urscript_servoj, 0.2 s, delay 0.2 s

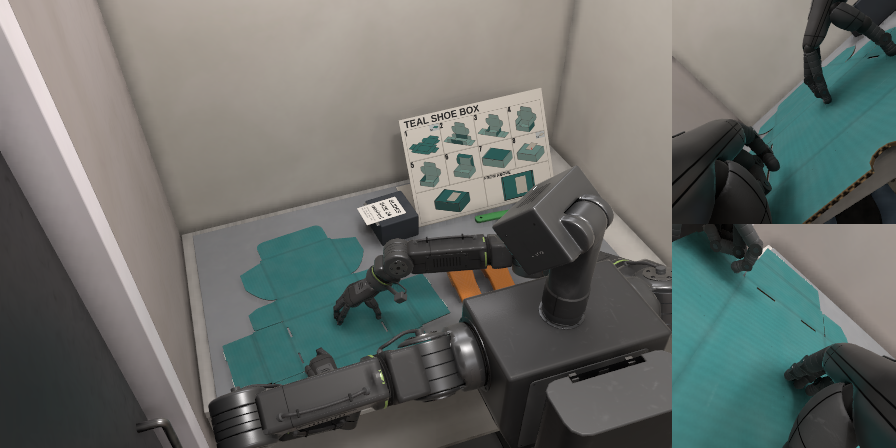R joints 67 -9 -86 64 73 -48 -11, 462 237 26, 0 2 -100, 16 99 2, 81, tips 13 -7 104, 17 89 104, 3 90 105, -11 90 102, -23 88 86. L joints 35 96 -99 139 -43 -58 123, 335 354 23, 43 5 -90, -90 -11 -43, 27, tips 14 -12 91, 13 -66 91, 5 -37 63, -8 -34 55, -18 -33 50. Torso joints 729. Base. Camera -482 440 1203, 73 -13 -67, -26 -96 -9
servoj([1.1648, -0.1509, -1.5071, 1.1157, 1.2741, -0.8438, -0.1936]) # right
rq_move(0) # right
set_thumb([0.013, -0.007, 0.104]) # right
set_index([0.017, 0.089, 0.104]) # right
set_middle([0.003, 0.090, 0.105]) # right
set_ring([-0.011, 0.090, 0.102]) # right
set_little([-0.023, 0.088, 0.086]) # right
servoj([0.6160, 1.6833, -1.7256, 2.4208, -0.7583, -1.0156, 2.1493]) # left
rq_move(170) # left
set_thumb([0.014, -0.012, 0.091]) # left
set_index([0.013, -0.066, 0.091]) # left
set_middle([0.005, -0.037, 0.063]) # left
set_ring([-0.008, -0.034, 0.055]) # left
set_little([-0.018, -0.033, 0.050]) # left
set_torso([0.729])
set_base([0.000, 0.000, 0.0000])

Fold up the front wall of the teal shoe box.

servoj([1.1607, -0.1528, -1.5082, 1.1066, 1.2791, -0.8437, -0.2043]) # right
set_thumb([0.012, -0.006, 0.104]) # right
set_middle([0.003, 0.087, 0.106]) # right
set_ring([-0.010, 0.089, 0.102]) # right
servoj([0.6776, 1.7720, -1.5774, 2.4918, -0.4178, -0.8773, 1.9466]) # left
rq_move(172) # left
set_thumb([0.013, -0.013, 0.091]) # left
set_ring([-0.008, -0.033, 0.055]) # left
set_little([-0.018, -0.033, 0.051]) # left
set_base([0.000, 0.000, -0.0003])
